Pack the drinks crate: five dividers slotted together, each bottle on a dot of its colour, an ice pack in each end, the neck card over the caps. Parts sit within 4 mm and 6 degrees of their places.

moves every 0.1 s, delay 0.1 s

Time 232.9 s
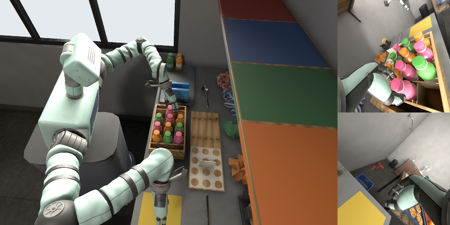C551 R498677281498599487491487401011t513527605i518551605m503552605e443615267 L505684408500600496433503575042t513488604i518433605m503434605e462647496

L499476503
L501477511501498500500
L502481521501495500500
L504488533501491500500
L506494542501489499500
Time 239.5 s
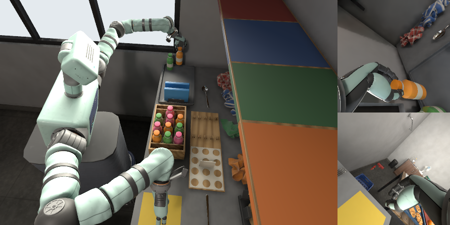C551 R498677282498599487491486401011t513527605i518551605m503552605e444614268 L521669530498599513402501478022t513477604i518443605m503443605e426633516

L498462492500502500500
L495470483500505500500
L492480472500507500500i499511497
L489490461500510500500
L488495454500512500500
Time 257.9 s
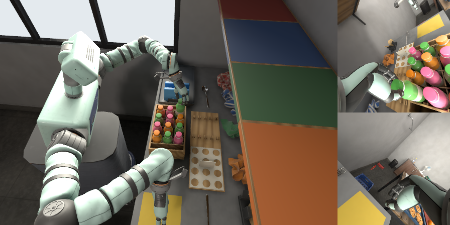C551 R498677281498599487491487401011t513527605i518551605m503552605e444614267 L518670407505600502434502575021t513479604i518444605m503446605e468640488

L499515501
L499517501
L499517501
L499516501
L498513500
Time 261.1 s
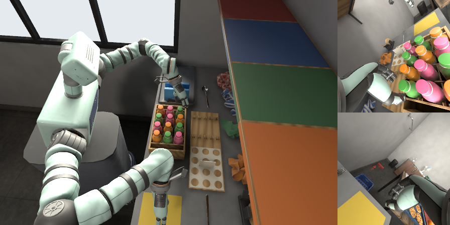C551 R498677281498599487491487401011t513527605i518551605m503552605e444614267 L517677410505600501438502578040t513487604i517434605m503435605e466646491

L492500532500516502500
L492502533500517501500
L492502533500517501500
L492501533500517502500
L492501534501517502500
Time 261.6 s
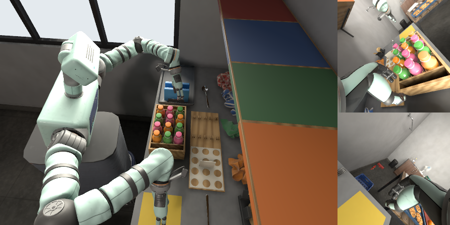C551 R498677281498599487491487401011t513527605i518551605m503552605e444614267 L513677426504600499464502593040t513487604i517434605m503435605e457649501

L492501534501517501500
L492501533500517501500
L493502532500516502500
L493505528501515502500
L495511520501511501500
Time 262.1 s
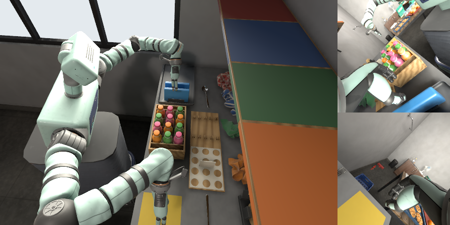C551 R498677281499599487491487401011t513527605i518551605m503552605e444614267 L509678445501600498496502600040t513487604i517434605m503435605e451650506

L496516513501507501500
L497518506
L499518502
L500516500
L500513499500500500500
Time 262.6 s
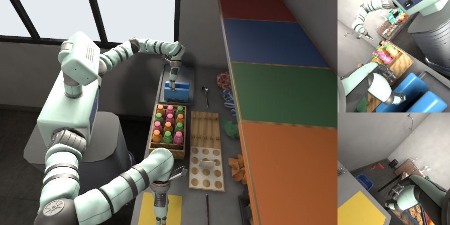C551 R498677281498599487491487401011t513527605i518551605m503552605e444614267 L508688451500600499507501600040t513487604i517434605m503435605e449655507

L499509499
L498506500
hold
hold
hold
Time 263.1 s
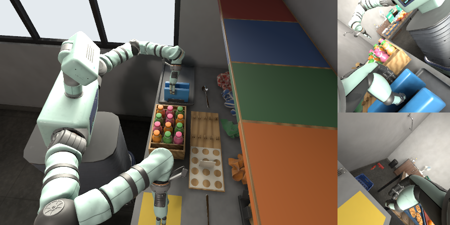C551 R498677281498599487491487401011t513527605i518551605m503552605e444614267 L508692451500600499507501600040t513487604i517434605m503435605e449657507

hold
hold
L499499499
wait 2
L499498500
hold
Lt500497500i500503500m500503500
Lt500495500i500505500m500505500
Lt500495500
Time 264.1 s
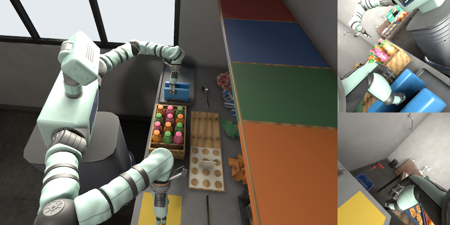C551 R498677281498599487491487401011t513527605i518551605m503552605e444614267 L508692451500600499507501600038t513486604i517435605m503436605e449657507

Lt500495500i500505500m500505500
Lt500496500i500505500m500505500
Lt500496500i500505500m500505500
Lt500496500i500505500m500505500
Lt500496500i500505500m500505500
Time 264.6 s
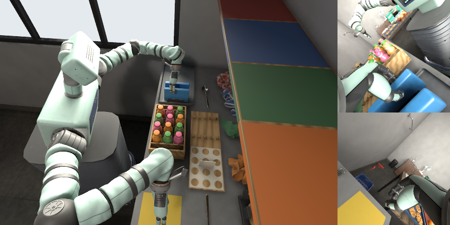C551 R498677281498599487491487401011t513527605i518551605m503552605e444614267 L508692451500600499507501600024t513480604i517443605m503443605e449657507

Lt500496500i500505500m500505500
Lt500496500i500505500m500505500
Lt499500500i500501500m500501500
Lt501488496i500507497m500503498
Lt502477491i500514494m501506496
Lt503470487i499519492m501510496
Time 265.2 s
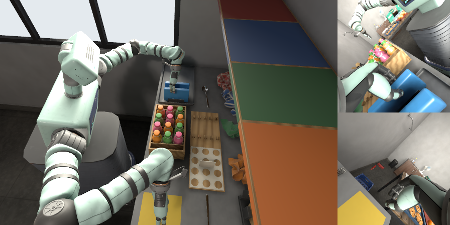C551 R498677281498599487491487401011t513527605i518551605m503552605e444614267 L508692451500600499508501600016t513476604i518448605m503447605e449657507

Lm501510496
Li499519492
L499497500
L499495500
L499491500
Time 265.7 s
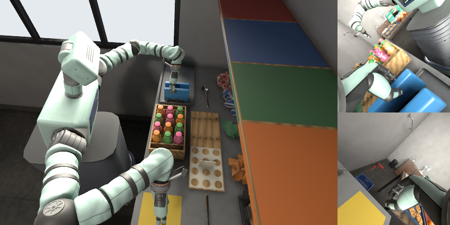C551 R498677281498599487491487401011t513527605i518551605m503552605e444614267 L508692451500600499508501600014t513475604i518448605m504448605e449657507

L499486501
L499483500
L498481500
L499484500
L499489500
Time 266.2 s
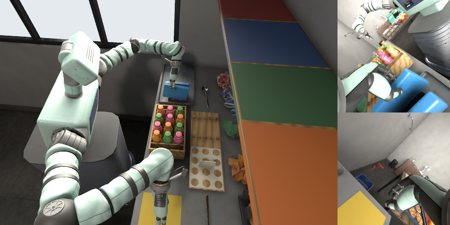C551 R498677281498599487491487401011t513527605i518551605m503552605e444614267 L508685451500600499507501600014t513475604i518448605m504447605e449654507

Lt504472488m499511495
hold
hold
hold
hold
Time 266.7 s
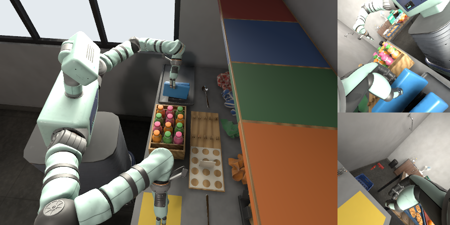C551 R498677281498599487491487401011t513527605i518551605m503552605e444614267 L508683451499600499508501600014t513475604i518448605m503448605e450653507

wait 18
L499495500
L499491500
L499486500500500499500
L498481500500500498500
L498474500500500497500
L498468500499500497500
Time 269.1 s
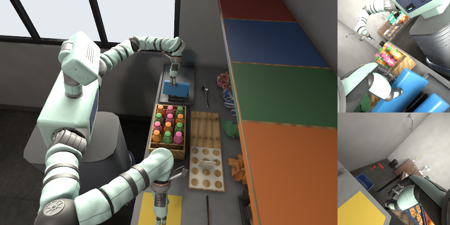C551 R498677281498599487491486401011t513527605i518551605m503552605e444614267 L508677451501600499508501600014t513475604i518448605m502448605e450649507

L498465499499500496500
L498465499499499495500e500484498
L497466498499499496500
L497469495499500496500
L497477488500500497500
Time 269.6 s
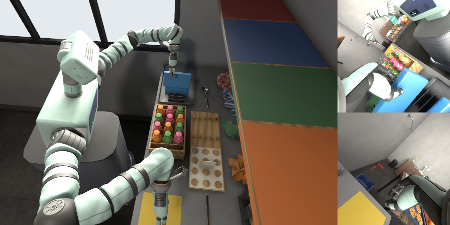C551 R498677281499599486491486401011t513527605i518551605m503552605e444614268 L508659450509600497507502600014t514475604i518448605m502448605e449641506

L496483480500500498500
L495489471
L494494466t503472488m502511494
L493496463
L492497463
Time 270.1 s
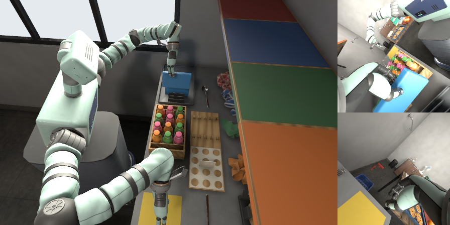C551 R498677281498599487491486401011t513527605i518551605m503552605e444614268 L506653436511599497507502600014t514475604i518448605m504448605e456639501

L492498464
L492498463
L493497463
L493497464
L493497464
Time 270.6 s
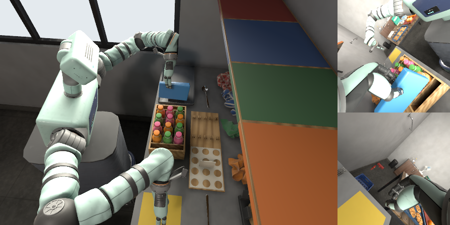C551 R498677281498599487491486401011t513527605i518551605m503552605e444614268 L503653415511599498507502600014t514475604i518449605m505448605e465638491

L493497464
L493498464
L492499463
L493499463
L494499464
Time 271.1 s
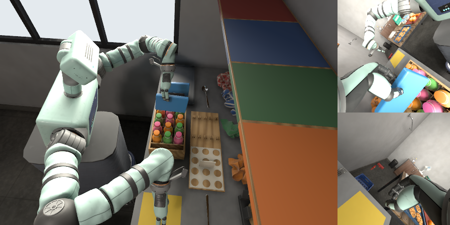C551 R498677281498599487491486401011t513527605i518551605m503552605e444614268 L500653396511599498507502600014t514475604i518449605m505448605e471637481

L494499464
L493498464
L492497465e508494472
L492497464
L493498465
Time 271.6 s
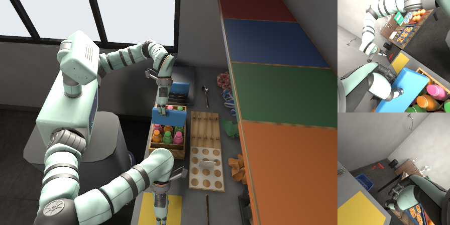C551 R498677281498599487491487401011t513527605i518551605m503552605e444614268 L497654375511599498507502600014t514475604i518449605m505448605e477633465

L494499468
L495504475
L497510483
L499516492
L499519499
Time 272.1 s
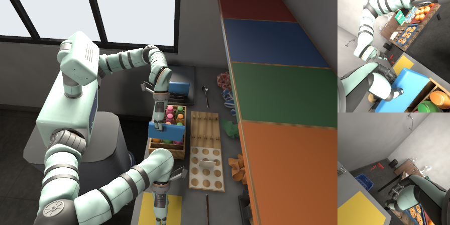C551 R498677281498599487491487401011t513527605i518551605m503552605e444614268 L495657359511599498507502600014t514475604i518449605m505448605e480633451

L499518502
L498515503
L498509502
L498505501
hold
